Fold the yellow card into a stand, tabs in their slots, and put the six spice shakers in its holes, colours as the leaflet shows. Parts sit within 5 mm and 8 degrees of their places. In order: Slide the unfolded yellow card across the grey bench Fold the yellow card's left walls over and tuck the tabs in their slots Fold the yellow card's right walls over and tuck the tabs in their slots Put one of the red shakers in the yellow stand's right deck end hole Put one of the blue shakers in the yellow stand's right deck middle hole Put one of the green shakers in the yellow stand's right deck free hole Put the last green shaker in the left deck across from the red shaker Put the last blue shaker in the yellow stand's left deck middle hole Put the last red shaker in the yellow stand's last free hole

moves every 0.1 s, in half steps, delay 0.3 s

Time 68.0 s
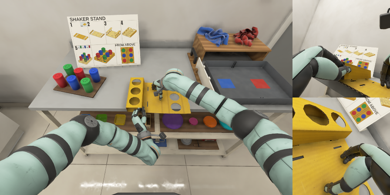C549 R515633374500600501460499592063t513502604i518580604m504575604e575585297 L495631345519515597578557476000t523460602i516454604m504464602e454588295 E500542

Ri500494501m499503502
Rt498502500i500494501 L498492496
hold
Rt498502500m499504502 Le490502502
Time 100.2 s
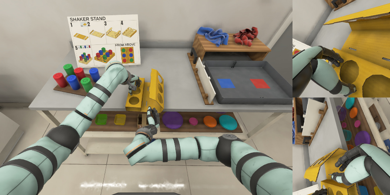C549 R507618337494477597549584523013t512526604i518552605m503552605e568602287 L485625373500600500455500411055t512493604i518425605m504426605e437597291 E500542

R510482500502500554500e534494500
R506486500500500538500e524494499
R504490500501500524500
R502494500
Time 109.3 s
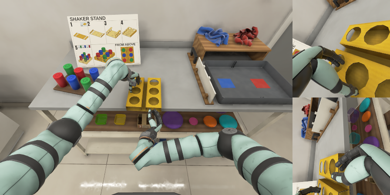C549 R509621338481472594561572534013t513527604i517552606m503552605e571597291 L485625381500600499455499411052t514496605i517435605m503429605e442589297 E500542

R538462512512498589500e554482496 L500452498i500496500
R540462508510500589500e553488488 L496428492502498500500t499501500
R542462508510502589500e551494482 L479410485502492500500i500501500
R542460510510504589500e547496478 L455406478500486500500t500499500
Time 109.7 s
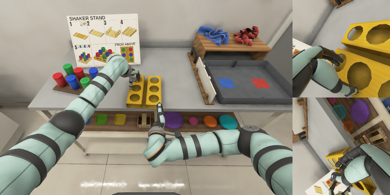C549 R517613339504455589503589545013t513527604i517552606m503552605e583593288 L485622383500600499455499410063t513498605i517422605m504423605e442586297 E500542

R540462512508506588500e543502476 L421434470500476500500i500501500
R539462514506506590500e539506474 L395468465500468500500
R537462516506506590500e535508472 L386492463498464500500
R539458516506508588500e529510471 L386500461498462500500
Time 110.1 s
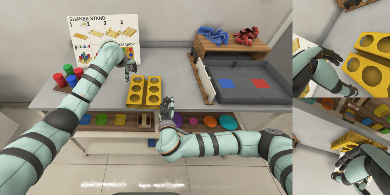C549 R528605341537461584448567553013t513527604i517552606m503552605e593593284 L477604381500600500463500407064t512499605i518423605m504423605e434586297 E500542

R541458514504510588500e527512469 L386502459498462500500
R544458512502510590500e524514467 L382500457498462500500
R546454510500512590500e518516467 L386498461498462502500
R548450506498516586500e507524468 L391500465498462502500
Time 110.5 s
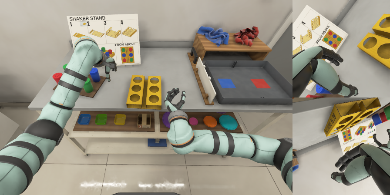C549 R538597344559490580422516560013t513527604i517552606m503552605e601595277 L453602373501600500489501401063t512498604i517423605m504423605e422594289 E500542

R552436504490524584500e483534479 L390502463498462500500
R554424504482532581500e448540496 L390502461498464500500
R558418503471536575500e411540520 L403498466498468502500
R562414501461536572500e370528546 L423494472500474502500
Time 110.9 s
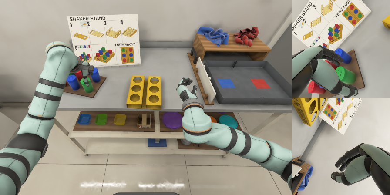C549 R548588346561531573436465569013t513527604i517552606m503552605e601601270 L428602367501600500518500402063t512498604i517423605m504423605e411597282 E500542

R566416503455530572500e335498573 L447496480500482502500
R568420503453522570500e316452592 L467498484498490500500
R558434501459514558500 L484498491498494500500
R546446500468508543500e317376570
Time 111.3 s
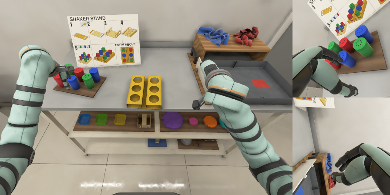C549 R561573346543578546482458589012t513527604i517552606m503552605e576606280 L409602361501600500538500408063t512498604i517423605m504423605e406598278 E500542

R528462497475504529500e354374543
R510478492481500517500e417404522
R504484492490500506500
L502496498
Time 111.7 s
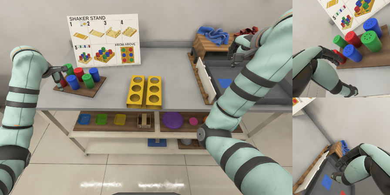C549 R572561345506598520504480598012t513527604i517552606m503552605e538582296 L406602359501600499542499409063t512498604i517423605m504423605e405598277 E500542

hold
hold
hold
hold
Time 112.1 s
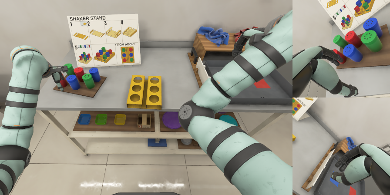C549 R573559344500599513505487599012t513527604i517552606m503552605e534575298 L405602360501600499542499409063t512498604i517423605m504423605e405598277 E500542

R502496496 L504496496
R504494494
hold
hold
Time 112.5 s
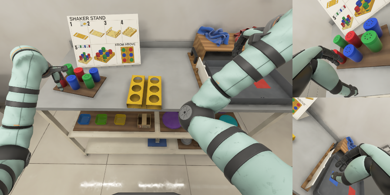C549 R573559344501599513505487599012t513527604i517552606m503552605e534575298 L405602360501600499542499409063t512498604i517423605m504423605e405598277 E500542

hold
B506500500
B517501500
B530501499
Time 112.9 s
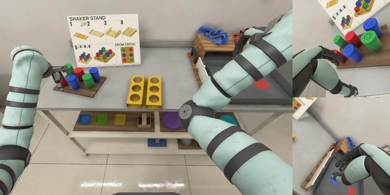C549 R573559344501599513505487599012t513527604i517552606m503552605e534575298 L406602359501600499542499409063t512498604i517423605m504423605e405598277 E500542

B541502499
L502502510 B549502499
B553502499
B552502499
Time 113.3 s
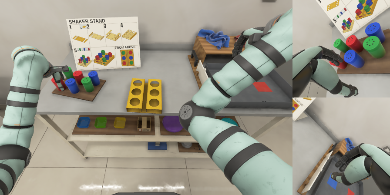C549 R573558345501599514505486599012t513527604i517552606m503552605e534575300 L406602361501600500542500409063t512498604i517423605m504423605e405598279 E500542

B547502499
B538502499
B526501500
B513501500
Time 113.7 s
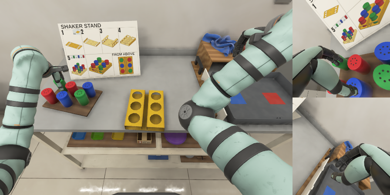C549 R573559343501599513505487599012t513527604i517552606m503552605e534574297 L406602359501600499542499409063t512498604i517423605m504423605e405598275 E500542

hold
hold
hold
hold
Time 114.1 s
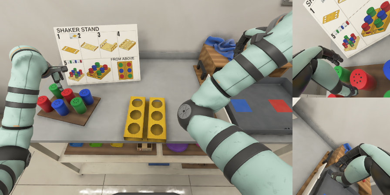C549 R573559343501599513505487599012t513527604i517552606m503552605e533574297 L406602358501600499542499409063t512498604i517423605m504423605e405598275 E500542

hold
hold
hold
hold
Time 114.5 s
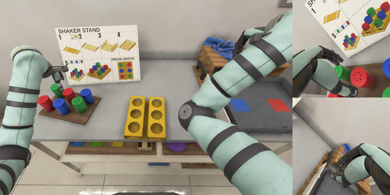C549 R573559344501599513505487599012t513527604i517552606m503552605e534575298 L406602360501600499542499409063t512498604i517423605m504423605e405598277 E500542

L504514496
R502498498 L504534498
L502538498
L502528500502500500500
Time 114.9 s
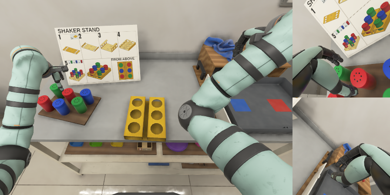C549 R573558344501599513505486599012t513527604i517552606m503552605e534575298 L406604360501600499542499409063t512498604i517423605m504423605e405599277 E500542

L502514498
hold
hold
hold
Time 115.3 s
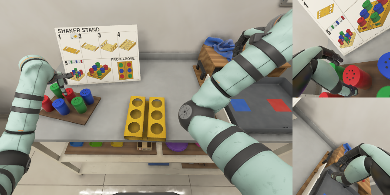C549 R573559344501599513505487599012t513527604i517552606m503552605e534575298 L406611360501600500542500409063t512498604i517423605m504423605e405601273 E500542

L500516498
L498534498
L500536496
L502530496
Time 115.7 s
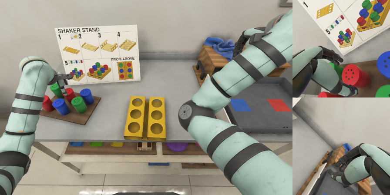C549 R573559344501599513505487599012t513527604i517552606m503552605e534575298 L406612360500600500542500409063t512498604i517423605m504423605e405601273 E500542

L502516498
hold
hold
hold
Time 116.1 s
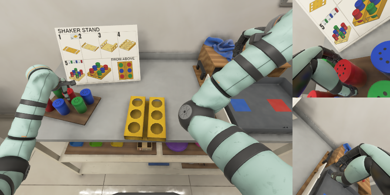C549 R573559344501599513505487599012t513527604i517552606m503552605e534575298 L406619360501600500542500409063t512498604i517423605m504423605e405603270 E500542

Lt500494500i500505500m500506500
Lt500488500i500510500m500511500
Lt500488500i500511500m500512500
Lt500489500i500511500m500511500
Lt500496500i500502500m500501500
Lt502480496i500511498m500504499
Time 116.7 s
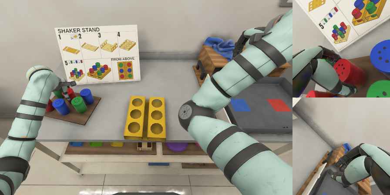C549 R573559344501599513505487599012t513527604i517552606m503552605e534575298 L406619360501600500542500409049t512491604i517430606m504430605e405603270 E500542

Lt504464489i500521495m500509497
Lt505459484i499527492m500513496
L502488498i499528492
L504474496t504459482i499531490m500517495
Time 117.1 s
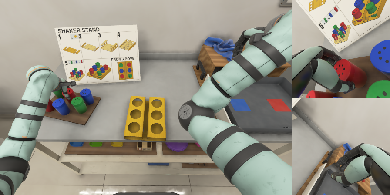C549 R573559344501599513505487599012t513527604i517552606m503552605e534575298 L406619360501600500542500409041t513487604i518433605m504434605e405603270 E500542

L504452496m501517495
L504430498t504460484i499530491
L518414499500506500500t504463486i498527492m501514496
L546408498500518500500t504466489i498525494m501513497
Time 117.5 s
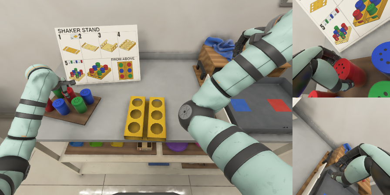C549 R573559344501599513505487599012t513527604i517552606m503552605e534575298 L406616359501600500542500409038t513485604i518433605m503435605e405602272 E500542

L578426500500532500500t504470490i498522494m500512497
L604460501498544502500t503472492i499520496m501511498
L618484499498548502500t503474493i499519496m501510498
L620492499500550500500
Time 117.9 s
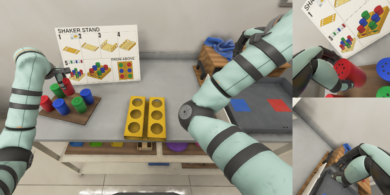C549 R573559344501599513505487599012t513527604i517552606m503552605e534575298 L413598359501600501533500406039t512485604i518433605m503435605e409598279 E500542

L622496502500552498500
L624502502500552498500i499520496
L624502502500552498500t503470491i499522495m500511497
L624502502498552498500t503467489i499523494m500512496
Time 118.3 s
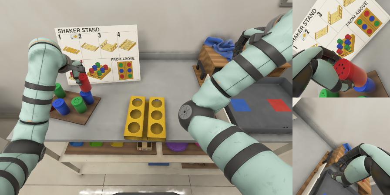C549 R573559344501599513505487599012t513527604i517552606m503552605e534575298 L437595359499600500497500400039t513486604i518433605m504435605e416598284 E500542

L622502502500552498500i499524494
L620504499500550498500t503466489
L622506498500548498500m501512497
L622506496500546498500e565486523
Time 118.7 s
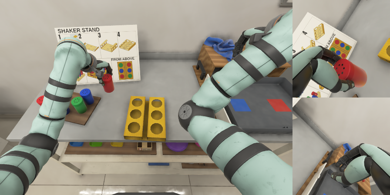C549 R573559344501599513505487599012t513527604i517552606m503552605e534575298 L464596358499600499460499409039t513486604i517434605m503435605e426596289 E500542

L624506496500538498500e557478525
L626508498502526498500t503467489i500523494m501511497e543464528
L612508499502514498500e531456529
L588506498500506498500t503468490i499522495e521456527
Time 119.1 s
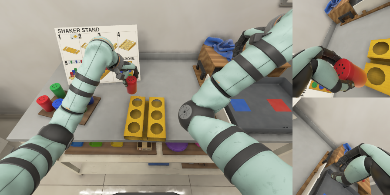C549 R573559344501599513505487599012t513527604i517552606m503552605e534575298 L490598357500600499431499428039t513486604i517434605m503436605e438592294 E500542

L560504497e513466521
L536502498e509478512
L520500497e508490506
L508498496t503472492i499520496m501510498
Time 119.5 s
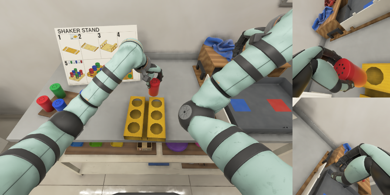C549 R573559344501599513505487599012t513527604i517552606m503552605e533575298 L512600356499600499424499435039t512486604i518434605m503436605e443583299 E500542

Lt502478495i499516497m501508498
hold
hold
Lt502477495
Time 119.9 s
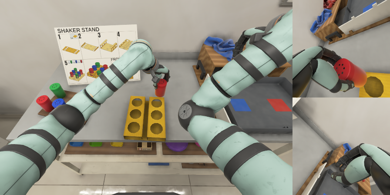C549 R573559344501599513505487599012t513527604i517552606m503552605e533574298 L516600356500600499424499435039t512486604i518434605m503435605e444582299 E500542

Lt502475494i499518497
L498496498t503472493i499519496m501509498
Lt503471492i499520496
Lm501510498
L498498498
Lm500510497
L498498498
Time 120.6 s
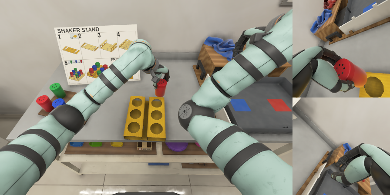C549 R573559344501599513505487599012t513527604i517552606m503552605e533575298 L516600356500600499424500435039t512486604i518434605m504435605e444582299 E500542

L490510494
L482526493
L486540495
L492548498t503472493i499519496m501509498
